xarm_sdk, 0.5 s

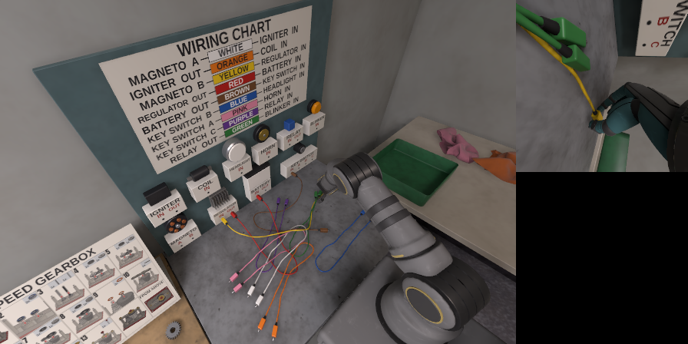R 483 -341 11, -34 -57 -75, 86 -51 0, 10, tips 12 24 105, 12 55 106, 6 37 63. Base. Camera 124 338 800, 60 -41 -69, -63 -77 -8
arm.set_servo_cartesian([483.2, -340.8, 10.9, 179.6, 41.6, 58.9])
arm.set_gripper_position(102)
arm.move_thumb(12.0, 23.7, 104.7)
arm.move_index(12.4, 55.2, 105.7)
arm.move_middle(5.7, 36.8, 62.7)
base.move(0.0, 0.0, 0.0)

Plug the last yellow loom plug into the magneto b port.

arm.set_servo_cartesian([480.8, -340.8, 17.6, 179.6, 41.6, 58.9])
arm.set_gripper_position(0)
arm.move_thumb(14.4, 43.8, 99.0)
arm.move_index(15.9, 34.4, 99.3)
arm.move_middle(5.7, 36.8, 59.7)
